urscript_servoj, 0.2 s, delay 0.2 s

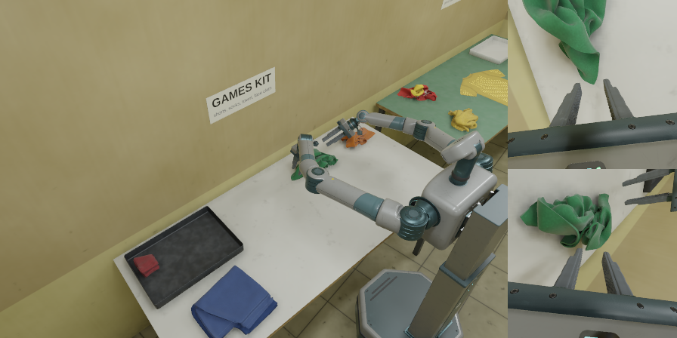R joints 72 30 -74 57 115 -47 -145, 862 -124 128, 38 73 -57, 27 51 82, 40. L joints 88 17 -98 57 84 -72 -48, 826 144 89, 21 0 -98, -98 -1 -21, 44. Torso joints 699. Base. Camera -313 1221 1625, 59 -40 -70, -61 -79 -6
servoj([1.2600, 0.5251, -1.2851, 1.0022, 2.0099, -0.8217, -2.5248]) # right
rq_move(176) # right
servoj([1.5303, 0.2948, -1.7044, 0.9942, 1.4694, -1.2645, -0.8327]) # left
rq_move(167) # left
set_torso([0.699])
set_base([0.000, 0.000, 0.0000])

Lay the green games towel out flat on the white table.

servoj([1.2589, 0.5221, -1.2838, 0.9967, 2.0110, -0.8232, -2.5278]) # right
rq_move(184) # right
servoj([1.5298, 0.2980, -1.7009, 0.9936, 1.4707, -1.2653, -0.8103]) # left
rq_move(179) # left
set_base([0.000, 0.000, -0.0001])
